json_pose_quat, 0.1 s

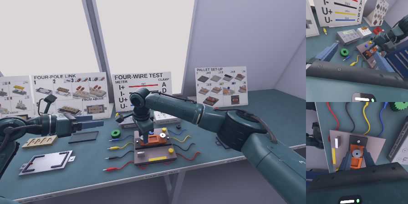R 448 117 65, 1 0 -100, 76 65 1, 35. L 415 311 165, 72 -56 -40, -48 -83 28, 110. Base. Camera 118 15 459, 85 14 -51, 17 -99 0
{"right": {"position": [0.448, 0.117, 0.065], "rotation": [0.003, 0.419, 0.908, 0.003], "gripper": 0.035}, "left": {"position": [0.415, 0.311, 0.165], "rotation": [0.255, 0.826, -0.143, 0.482], "gripper": 0.110}, "base": [0.000, 0.000, 0.000]}

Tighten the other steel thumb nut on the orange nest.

{"right": {"position": [0.447, 0.117, 0.065], "rotation": [0.002, 0.180, 0.984, 0.004]}}
